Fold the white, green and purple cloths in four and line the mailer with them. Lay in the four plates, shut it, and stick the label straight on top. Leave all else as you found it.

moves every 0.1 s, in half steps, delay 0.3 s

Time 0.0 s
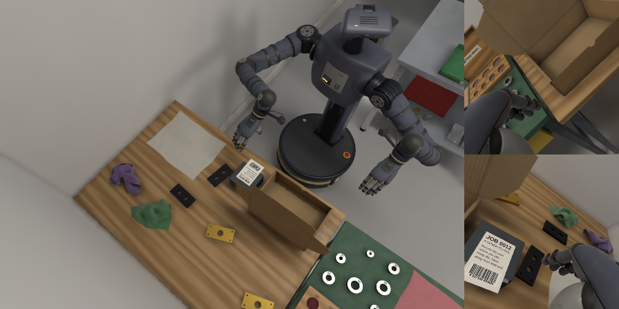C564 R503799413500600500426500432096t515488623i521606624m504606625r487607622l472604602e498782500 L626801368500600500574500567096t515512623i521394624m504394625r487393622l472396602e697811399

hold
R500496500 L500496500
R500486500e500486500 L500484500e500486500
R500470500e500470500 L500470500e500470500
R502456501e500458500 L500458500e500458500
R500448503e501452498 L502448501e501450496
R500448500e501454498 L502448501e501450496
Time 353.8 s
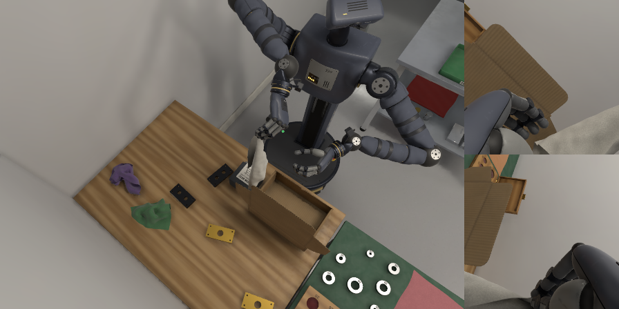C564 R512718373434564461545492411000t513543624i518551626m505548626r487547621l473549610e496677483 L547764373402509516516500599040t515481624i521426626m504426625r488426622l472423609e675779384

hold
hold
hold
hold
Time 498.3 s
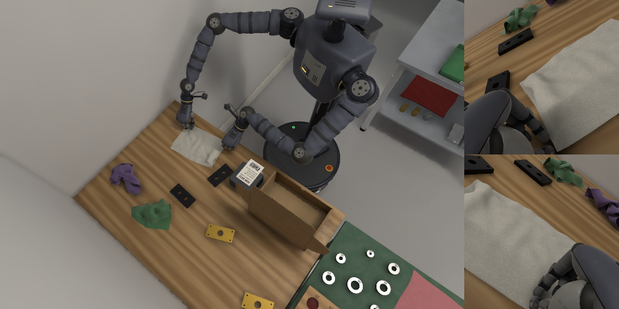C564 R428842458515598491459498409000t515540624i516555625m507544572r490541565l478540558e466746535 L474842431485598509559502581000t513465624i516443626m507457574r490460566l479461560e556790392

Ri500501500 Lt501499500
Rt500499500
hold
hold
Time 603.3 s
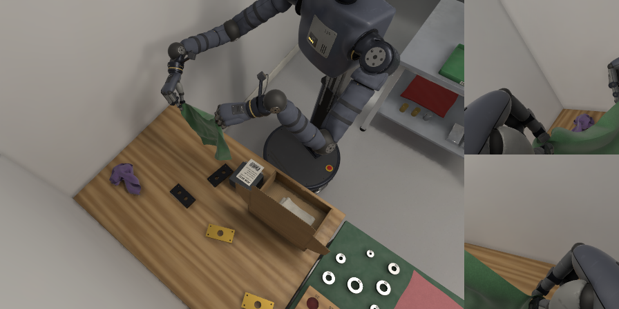C564 R431758431529579446442470424000t514538625i517551626m507545562r490543556l478542551e482751531 L476729395457590510589541519000t515461623i517448624m507455562r490457556l478458551e569757388

R464470512503506515500 L479506503500484503500e493496502
R465472510501506517500 L476508503499482504500e492496501
R465472510500506518500 L472508505496482505500e491490495
R464470509500506518500 L471506504493482505500e489484491
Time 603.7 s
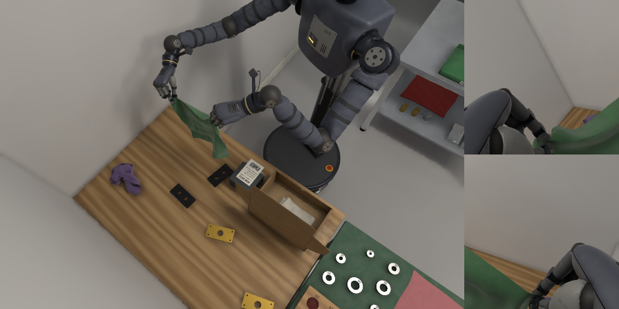C564 R423751435518582446443464426000t514538625i517551626m507545562r490543556l478542551e480748531 L471730396454589506585542531000t515461623i517448624m507455562r490457556l478458551e568756389

R464470506501508517500 L471506504493482505500e488482490
R465472504501508517500 L469506503490482505500e485480493
R465474502500508518500 L469506503490482505500e481478495
R463474500499508520500 L465504504490482505500e477474496
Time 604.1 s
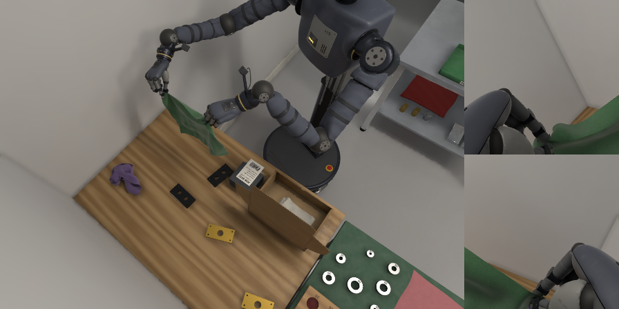C564 R415745437505584446445457428000t514538625i517551626m507545562r490543556l478542551e478744531 L465732396451587496579546540000t515461623i517448624m507455562r490457556l478458551e566754388

R463474500500510518500 L462506505490480505500e471476504
R463474500500510518500 L461504503488480505500
R464474499500510518500 L462504505488482505500
R469476500499508517500 L466502503489484504500
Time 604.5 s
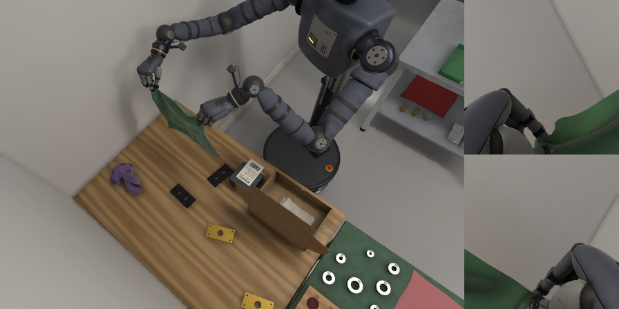C564 R406740437490584447447450431000t514538625i517551626m507545562r490543556l478542551e476742530 L458733397449585484571552547000t515461623i517448624m507455562r490457556l478458551e561748387

R477482499500506513500 L477502502492488504500
R488490498501504508500 L487500502
L496500502499498502500
R501498498
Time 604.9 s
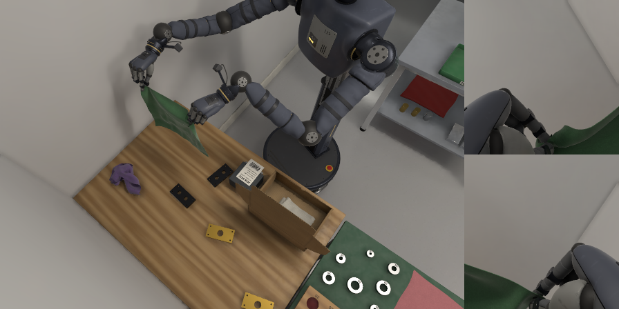C564 R398734437476582448450444435000t514538625i517551626m507545562r490543556l478542551e475740528 L450734397450581470563558552000t515461623i517448624m507455562r490457556l478458551e555747393

L501500498
hold
hold
hold
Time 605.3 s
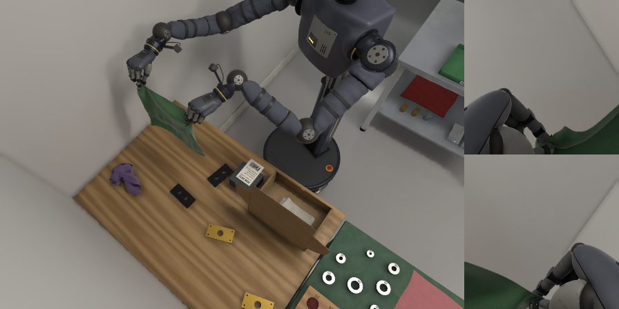C564 R397734437473581448450443435000t514538625i517551626m507545562r490543556l478542551e475739528 L449734397449580468562559552000t515461623i517448624m507455562r490457556l478458551e554747394

L501500498
hold
L501500498
hold
